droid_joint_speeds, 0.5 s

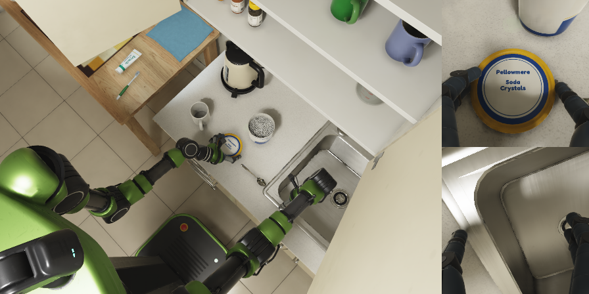R joints 3 33 47 11 -116 12, 599 -223 33, 8 5 -100, 97 -25 6, 126, tips 0 -75 146, 12 74 147, -12 74 147. L joints -4 -5 88 49 -55 54, 566 128 22, 67 0 -74, -7 -100 -6, 104, tips 0 62 145, 12 -52 148, -12 -66 145. Torso joints 816. Camera 289 -221 1489, 16 24 -96, 70 -71 -6

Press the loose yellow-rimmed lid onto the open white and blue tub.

[0.00, 0.00, 0.00, 0.00, 0.00, 0.00, 0.00, 0.000, 0.000, 0.000, 0.000, 0.000, 0.000, 0.000, 0.000, 0.000, 0.02, 0.00, 0.54, -0.17, -0.45, 0.37, 0.35, 0.000, -0.019, 0.000, 0.000, 0.012, 0.000, 0.000, 0.012, 0.001, 0.000]
